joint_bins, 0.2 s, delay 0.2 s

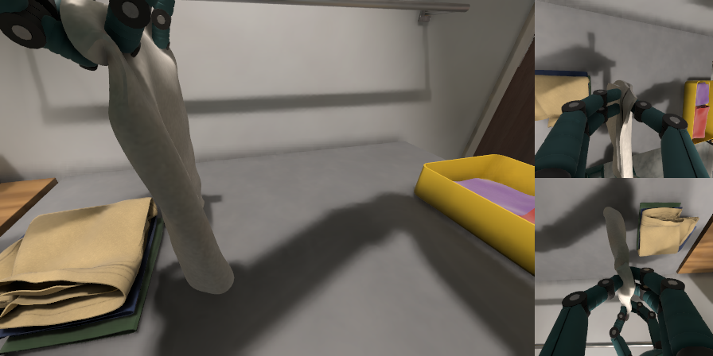R joints 111 31 -71 122 79 -99 24, 364 31 1069, 49 -2 -87, 2 100 -1, 2, tips 0 -9 144, 12 10 146, -12 10 146. L joints 88 46 -52 100 -97 87 -20, 505 33 1068, 25 -30 -92, -5 -95 29, 4, tips 0 10 143, 12 -11 145, -12 -10 145. Torso joints 480. Base. Head -14 30. Camera 196 -22 1059, 84 -21 -50, -24 -97 0

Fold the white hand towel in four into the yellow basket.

133 127 125 126 129 132 128 0 128 128 128 128 128 128 128 128 128 127 130 129 127 130 129 126 0 128 128 128 128 128 128 128 128 128 129 128 128 128 128 128
